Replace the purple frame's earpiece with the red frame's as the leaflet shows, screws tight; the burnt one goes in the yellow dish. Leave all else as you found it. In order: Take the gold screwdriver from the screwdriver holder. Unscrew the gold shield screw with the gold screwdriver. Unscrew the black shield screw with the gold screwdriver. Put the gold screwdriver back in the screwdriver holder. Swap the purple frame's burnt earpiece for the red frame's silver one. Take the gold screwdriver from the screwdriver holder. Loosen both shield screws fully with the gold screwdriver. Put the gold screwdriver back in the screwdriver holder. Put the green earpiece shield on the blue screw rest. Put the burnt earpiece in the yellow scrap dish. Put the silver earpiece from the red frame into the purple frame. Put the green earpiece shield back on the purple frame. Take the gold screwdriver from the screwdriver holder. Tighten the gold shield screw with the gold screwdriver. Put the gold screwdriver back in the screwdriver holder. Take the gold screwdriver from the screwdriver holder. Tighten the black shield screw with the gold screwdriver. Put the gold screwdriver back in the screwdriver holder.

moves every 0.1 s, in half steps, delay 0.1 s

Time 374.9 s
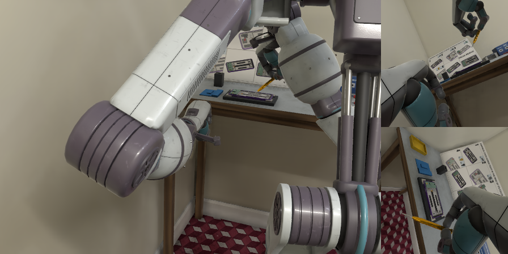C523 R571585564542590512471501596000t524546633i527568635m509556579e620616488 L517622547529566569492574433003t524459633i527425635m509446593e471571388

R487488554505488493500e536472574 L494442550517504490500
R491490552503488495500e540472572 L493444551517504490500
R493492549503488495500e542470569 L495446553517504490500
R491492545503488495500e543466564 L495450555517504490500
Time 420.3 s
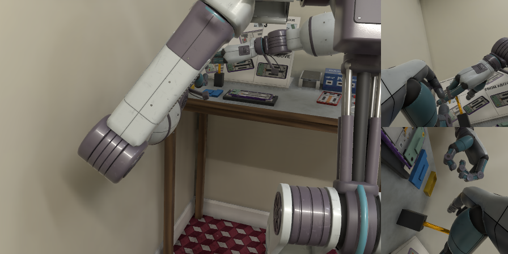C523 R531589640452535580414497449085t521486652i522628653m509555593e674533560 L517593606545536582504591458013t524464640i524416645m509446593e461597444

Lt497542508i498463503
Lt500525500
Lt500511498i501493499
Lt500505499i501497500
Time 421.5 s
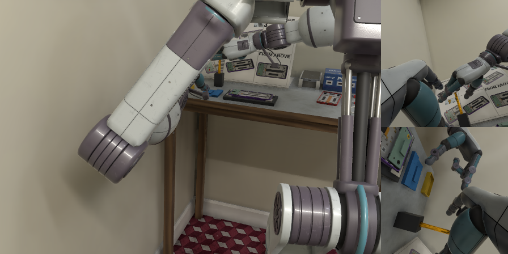C523 R531587640455544578412495453069t521497653i522617655m509555593e672522563 L517593607545536582504591458064t521499653i521384656m509446593e461597444

R500484503479506492500t500510500i500490500 Lt500489500i500505499
R499486502477508491500t500511500i500495500 Lt500489500i500507500
R499484502477508491500t500505500i500495500 Lt500490500i500510500
R497486500477508491500t500504500i500495500 Lt500491500i500510500
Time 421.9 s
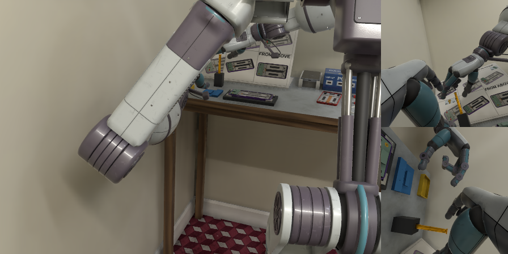C523 R531584640462558572409492458051t521508653i522606655m509555593e665504566 L517593607544536582504591458047t521485653i521391654m509446593e461597444

R499486502475508490500t500504500 Lt500492500i500511500
R500488503475508490500t500504500i500495500 Lt500492500i500511500
R499488504475508490500t500504500i500496500 Lt500492500i501511500
R498490503475508490500t500504500i500495500 Lt500491500i501511500
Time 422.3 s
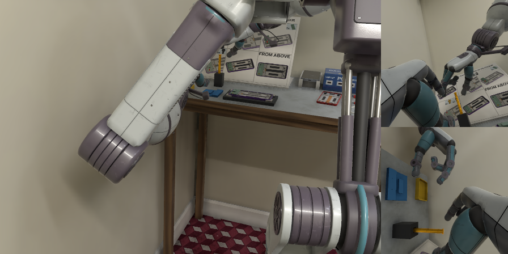C523 R531582640471574561406491466042t521514653i522600655m509555593e650480567 L517593607544536582504591458027t521473653i522407655m509446593e461597444

R498490503475508490500t500504500e428436491 Lt500497500i501507500
R498494503475508490500t500504500i500496500 Lt500498499m500500499
R499494504475510490500t500504500e432460489 Lt500501500i500500501m500500501
R498494503475510490500t500504500i500496500e436470490 Lt500497500i500503500
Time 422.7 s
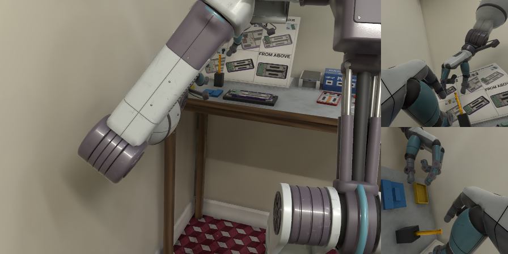C523 R531581640478584550404492472036t521518653i522595655m509555593e638471565 L517593606545536582504591458018t521468653i523415655m509446592e461597444

R498496503475508490500t500504500e444480490 Lt500499500i500503499m499500500
R498488506475508490500t500505500i500496500e448484491 Lt501493499i501507498m500500497
R499500502474508492500t500507500i500494500 Lt500499500i500502500m500500499
R499496504477508491500t500510500i501491500e461504497 Lt500498500i500501500
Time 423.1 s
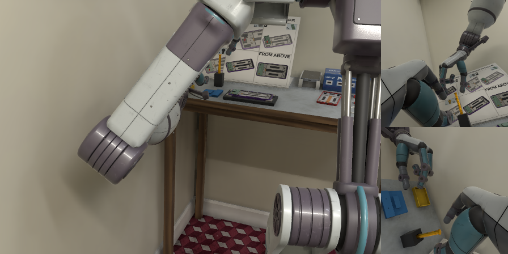C523 R531580640487593534402494480030t521523653i522592655m509555593e626466563 L517593606544536582504591458013t521466653i523419654m508446592e460598444

R499498504477508491500t500509500i501495500e470514501 Lt500496499i500503499m500500497
R498498503479508492500t500503500i501495500e476518503 Lt500501500i500498500m500500501
R498496506481508492500t500503500i500497500e481520503 Lt500499500i500501500m500500501
R499504502481506492500i500497499m500500499 Lt500497500i500503500m500500497
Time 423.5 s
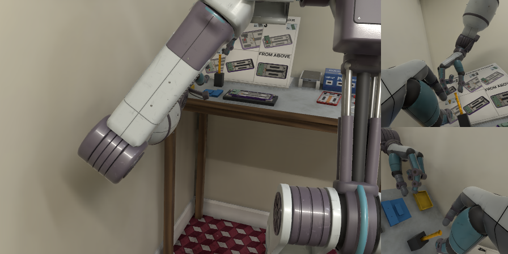C523 R531579640494598518401497486016t521533653i523584655m509555593e620468563 L517593607545536582504591458008t522462652i523421653m509446590e461597444

R499498504482506495500t500501500i500499500e488528506 Lm500500496
R499498504482506495500i500499500e494532508 Lt500503501i500497501m500500502
R500502503485506494500t500504499i500496500m500500498
R499500502486506495500t500501500i500501500m500500501e488526504 Lm500500503e500500500
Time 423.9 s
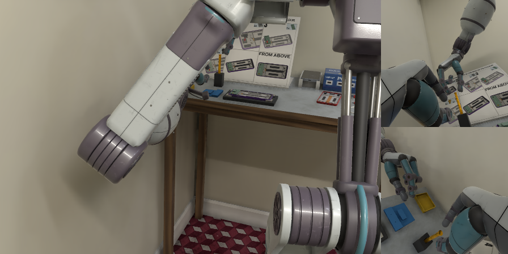C523 R532579640500600504400500491014t521534653i523581655m509555592e617475564 L517593606545536582504591458006t522461653i524423654m509446589e460597444

R499496502492502497500i500501500 Lm500500501
hold
hold
hold
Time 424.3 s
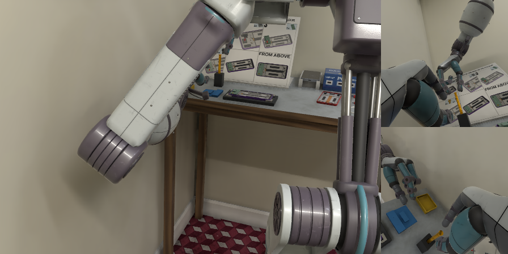C523 R532579640502600498400502493013t521535653i523581655m509555593e615478565 L517593607545536582504591458012t522465654i523418655m509446592e460597444

R500506500t500502500i500499500
R501512498t500504500i500496500e508512506
R500518497t500503499i500498499m500500499
R500520500t500501500i500500501e508520506
